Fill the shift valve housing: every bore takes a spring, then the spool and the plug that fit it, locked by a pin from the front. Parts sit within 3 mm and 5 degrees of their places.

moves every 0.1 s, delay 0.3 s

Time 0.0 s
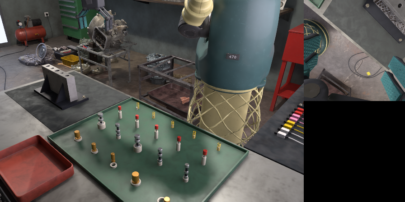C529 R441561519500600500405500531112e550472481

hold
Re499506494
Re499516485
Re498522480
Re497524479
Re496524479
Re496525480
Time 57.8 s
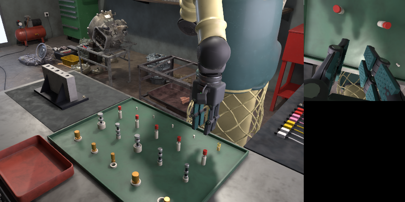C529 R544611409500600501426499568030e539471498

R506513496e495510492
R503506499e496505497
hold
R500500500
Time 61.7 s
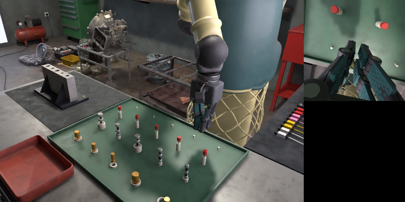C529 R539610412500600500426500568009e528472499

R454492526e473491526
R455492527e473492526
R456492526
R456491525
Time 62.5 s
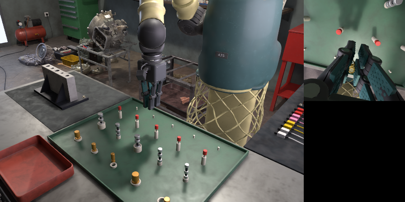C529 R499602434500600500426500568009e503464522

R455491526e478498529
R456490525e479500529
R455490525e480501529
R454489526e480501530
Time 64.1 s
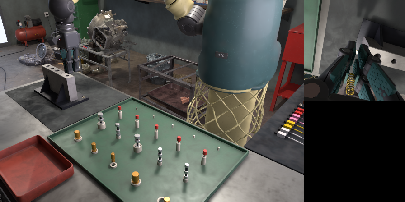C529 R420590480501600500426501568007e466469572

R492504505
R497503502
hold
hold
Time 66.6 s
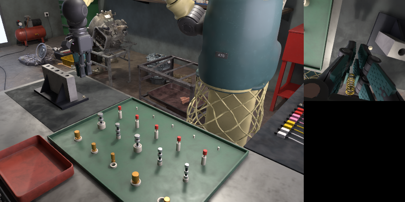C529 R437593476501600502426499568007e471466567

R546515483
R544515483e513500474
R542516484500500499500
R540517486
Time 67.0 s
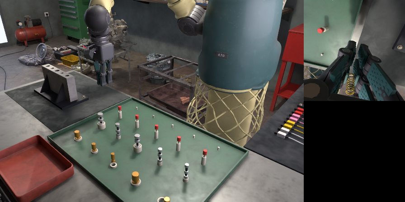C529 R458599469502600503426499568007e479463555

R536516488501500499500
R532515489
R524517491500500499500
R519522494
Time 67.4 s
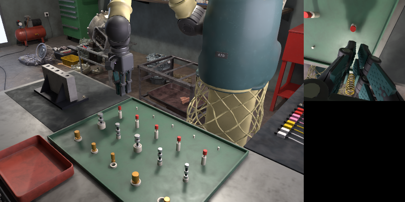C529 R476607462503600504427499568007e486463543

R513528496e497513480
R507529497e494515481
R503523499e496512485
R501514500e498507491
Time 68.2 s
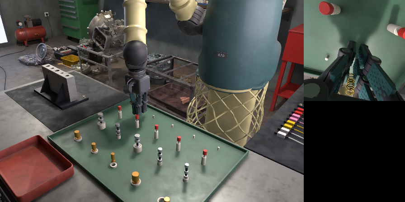C529 R490625457504600505426500568007e489470526

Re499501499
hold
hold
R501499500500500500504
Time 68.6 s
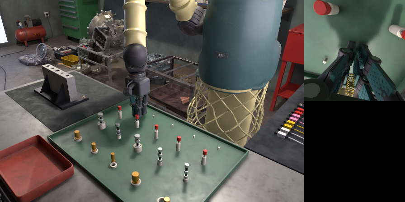C529 R489627457504600505426500568007e489471524

hold
R500500500
hold
hold
hold
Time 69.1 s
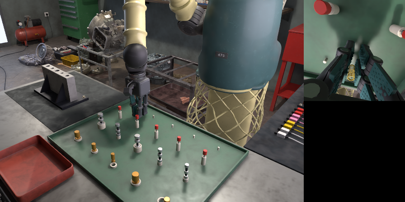C529 R490627457504600505426500568012e489471524

R501499500500500500518
R501498500
R501496500499500501500
R500494500497500502500
R500492500497500503500
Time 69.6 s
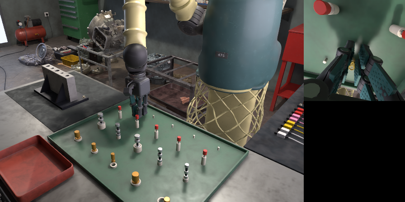C529 R489627457504600505426500568012e489471524

R500492500497500503500
hold
R501499500
R500500500
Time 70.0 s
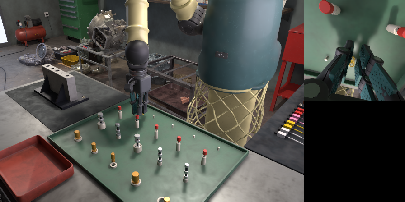C529 R489624457501600501426500568021e492468525

hold
hold
hold
hold
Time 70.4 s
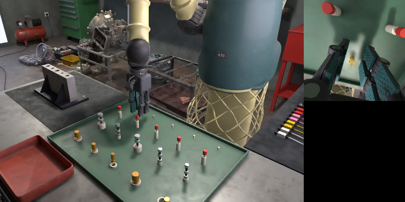C529 R489623457500600500426500568030e493467526

hold
hold
R501501500
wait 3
R500501500
R500503499500500500478
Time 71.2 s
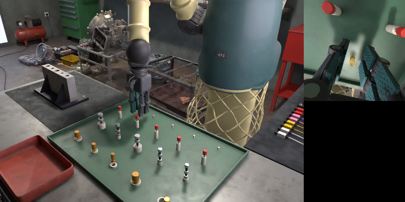C529 R490624457500600500426500568030e493467526

hold
hold
hold
hold
R500495500
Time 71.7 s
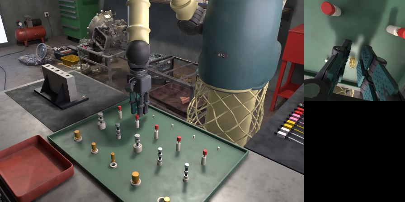C529 R490625457500600500426500568011e493468525

R501489500500500500497
R501481501
R501477501
R500477500
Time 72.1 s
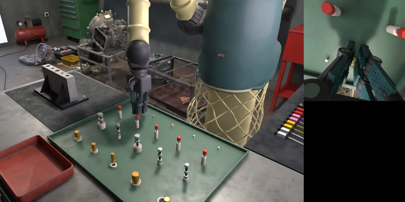C529 R489624457500600500426500568009e493467526

R500481499
R500487499
R501493500
hold
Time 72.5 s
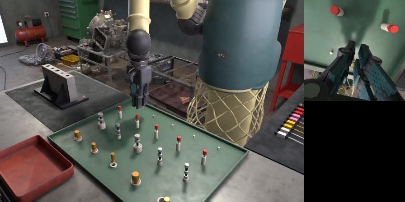C529 R490615457500600500426500568009e495463532

R500499500
hold
hold
R496499502
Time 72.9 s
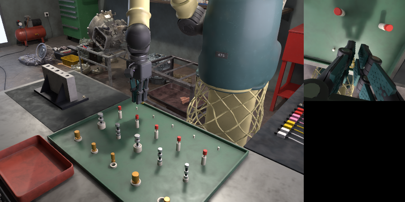C529 R490611457500600500426500568009e495461534

R489499504
R479497507
R470494510e482503518
R460488513e478502527
R454482515e477501532
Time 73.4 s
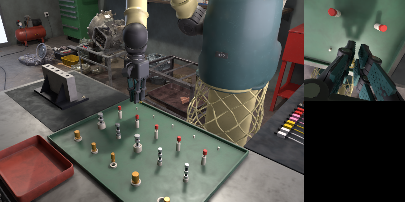C529 R486611458500600500426500568009e494461535

R451479517e478501533
R451479518e481501533
R450479519e482502533
R451479519e483504531
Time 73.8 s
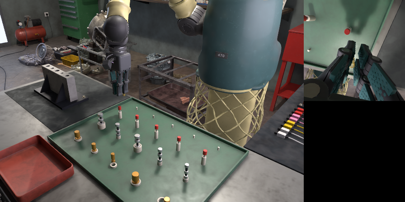C529 R468605464501600500426501568009e485462546

R451479519e485504530
R451481519e485506527
R451485518e485508523
R452489517e485509518
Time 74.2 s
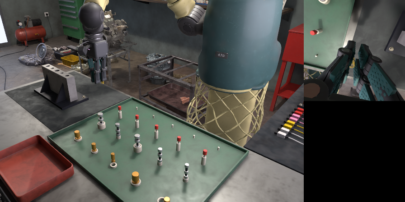C529 R446595473501600500426501568009e476463561

R456495517e485510514
R460499516e486511512
R466502513e488511508
R474503509e490509505
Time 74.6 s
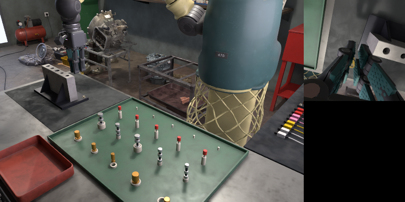C529 R425590481501600500426501568009e469467572

R483503505
R490503502
hold
R500501500
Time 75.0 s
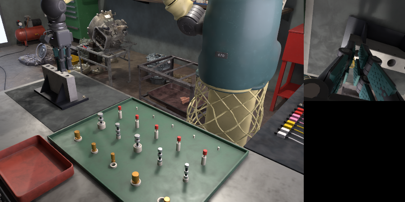C529 R411591486501600500426501568009e463472577

hold
hold
R500502499
R500506498
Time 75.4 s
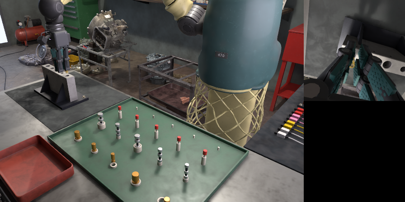C529 R410592486500600500426500568009e462473576

R500508498
R500508499
R500508501
R501509501
R501507500
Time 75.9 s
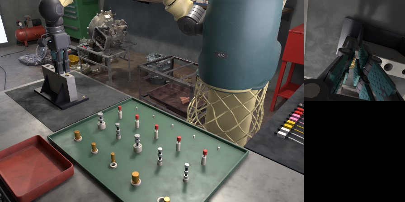C529 R409594486500600500426500568009e461474575

R500504499
hold
R501500500
hold
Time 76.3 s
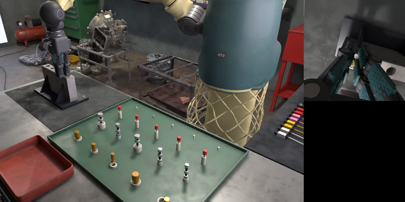C529 R409598486500600500426500568009e460475574

hold
R501499500500500500521
hold
hold
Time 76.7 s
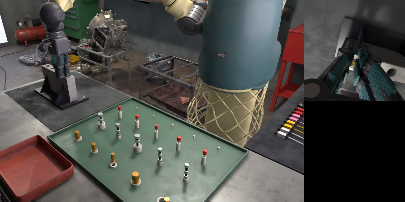C529 R409598486500600500426500568009e460475574

R500500500
R500499499
R502493498
R505487496
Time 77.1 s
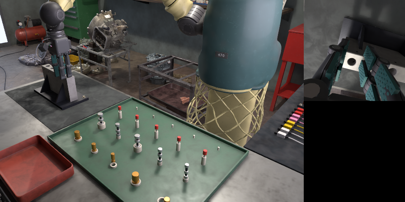C529 R409598486500600500426500568030e460475574

R511485489
R516488481e507495490
R524493473e509495483
R530498467e511495475
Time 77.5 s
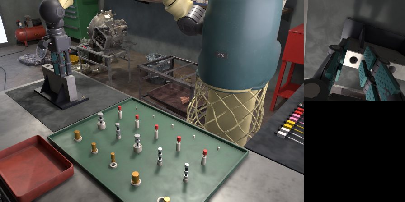C529 R411594485500600500426500568030e461474574

R534504462e511497468
R534509460e510500465
R533515460e509503463
R531520461e508506462
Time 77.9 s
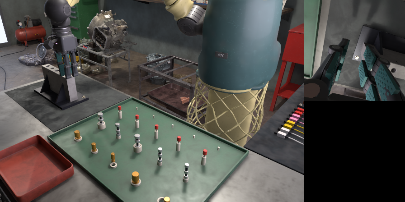C529 R421592472500600500426500568030e465472566

R533524462e509509461
R534525463e510510461
R532522464e510510463
R528517465e510510466
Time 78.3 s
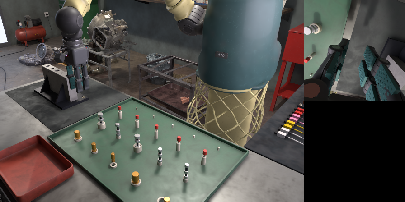C529 R436600455500600501426500568030e469473550

R522512471e509509473
R517508478e507507481
R511504485
R507502492
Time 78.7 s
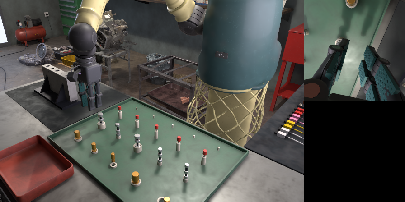C529 R449609440500600501426500568030e474477533

R503500497
hold
hold
hold
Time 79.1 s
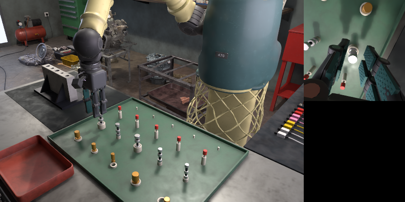C529 R453610434500600500426500568030e477479526

R499504500
R499509501
R499512501
R499510500
R500507500
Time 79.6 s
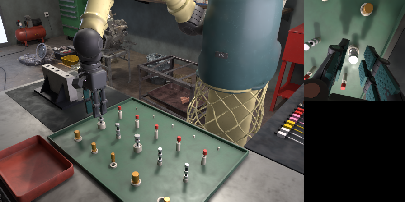C529 R453611434500600500426500568030e477480526

R501503500
R501501500
hold
R501500500500500500480
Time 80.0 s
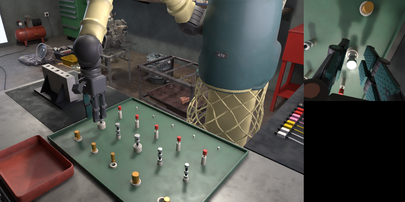C529 R452615434500600500426500568030e476482524

hold
hold
hold
R500497501
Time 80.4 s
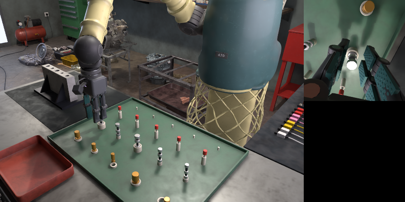C529 R453616434500600500426500568026e476482524

R500492501500500500492
R501485502
R501478502
R501476501
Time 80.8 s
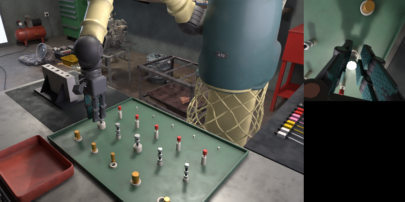C529 R453616434500600500426500568018e476481524

R501478500e502492510
R500484500e500494508
R500489500e501496505
R500493499e501497502
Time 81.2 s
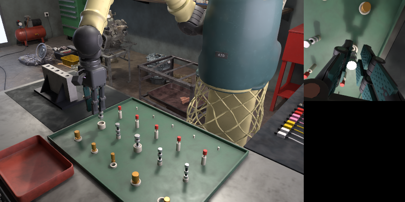C529 R453607435500600500426500568018e478477528

Re501499501
R500499500
hold
hold
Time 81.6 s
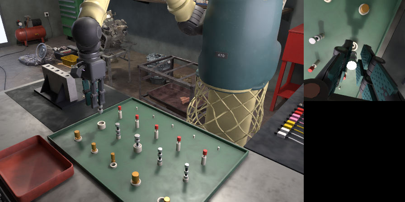C529 R453602435500600500426500568018e478475530

R498500504
R493500508
R487496515
R481492521
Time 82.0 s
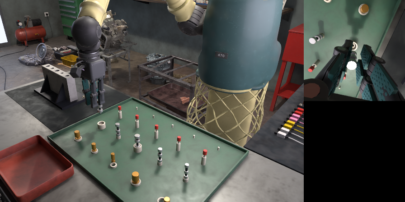C529 R453602435500600500426500568018e478475530

R476485526
R473480529e489493532
R472478532e489493536
R470478536e490492537
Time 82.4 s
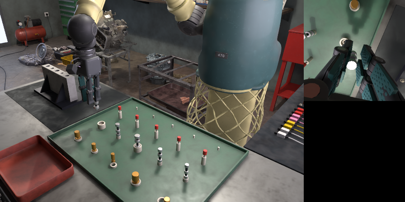C529 R447601441500600500426500568018e476474536

R469476537e491492537
R469476535e492494535
R468481535e492498533
R467487535e491501532
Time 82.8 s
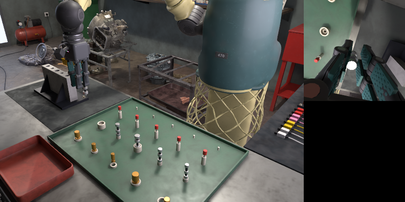C529 R435592455500600500426501568018e471471551

R467493535e490503529
R467497536e490504527
R467499537e490506528
R467500538e490507529
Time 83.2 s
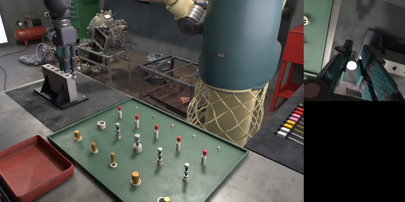C529 R421584470501600500426501568018e467470567

R470500536e491507526
R474499530e493506521
R480500524e494505516
R485501518
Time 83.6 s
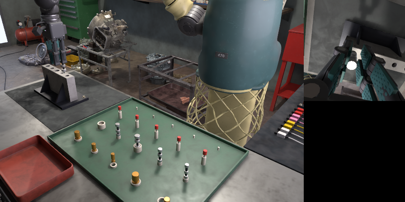C529 R406583487501600500426501568018e462473579

R489502513
R494503507
R498502502
R500500500
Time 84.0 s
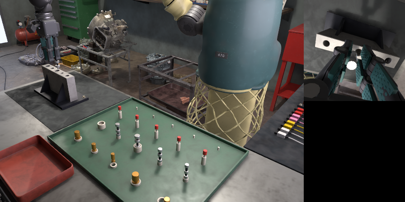C529 R396584498501600500426500568018e459475588

hold
hold
hold
hold
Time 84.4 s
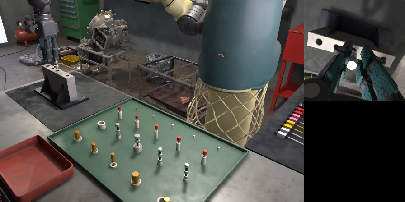C529 R394585500500600500426500568018e458476588

hold
R502498498
hold
R501499500
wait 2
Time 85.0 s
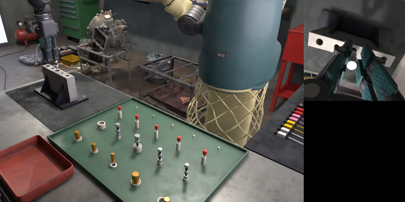C529 R394584500500600500426500568018e458476588

R500504500
R499509501499500499500
R499512500
R500511500
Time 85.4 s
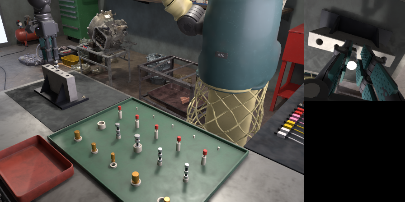C529 R394585500500600500426500568018e458476588

R501512499
R501514499
R501516499e495506497
R501515500e495506498
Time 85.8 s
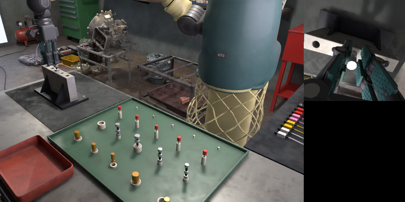C529 R394590500502600499426502568018e457478588

R501511500e497504498
R501506499e498503499
Re499501499
hold
